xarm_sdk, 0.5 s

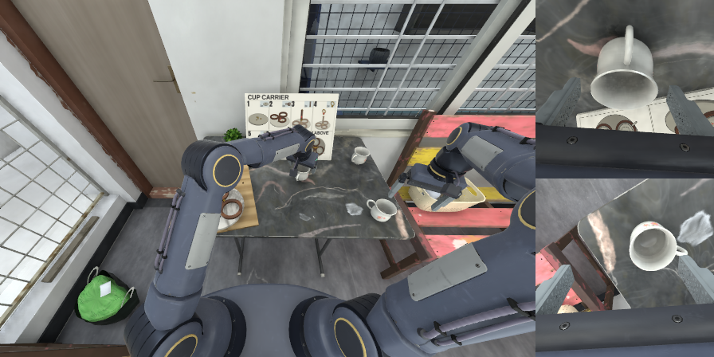R 373 -456 436, 0 0 -100, 42 91 0, 110. L 597 -149 362, 37 -20 -91, 48 88 0, 90. Base. Head 0 48. Camera 51 -2 897, 67 0 -75, 0 -100 0
right.set_servo_cartesian([372.5, -455.5, 436.1, -180.0, -0.1, 155.4])
right.set_gripper_position(850)
left.set_servo_cartesian([596.6, -149.3, 361.8, 179.7, 24.8, 151.3])
left.set_gripper_position(696)
base.move(0.0, 0.0, 0.0)
head.move(-0.1, 48.1)

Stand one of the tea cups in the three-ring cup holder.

right.set_servo_cartesian([372.4, -455.4, 436.1, -180.0, -0.1, 155.4])
left.set_servo_cartesian([610.7, -155.5, 332.6, 179.8, 25.0, 151.3])
base.move(-0.1, 0.1, 0.0)
head.move(0.0, 48.1)
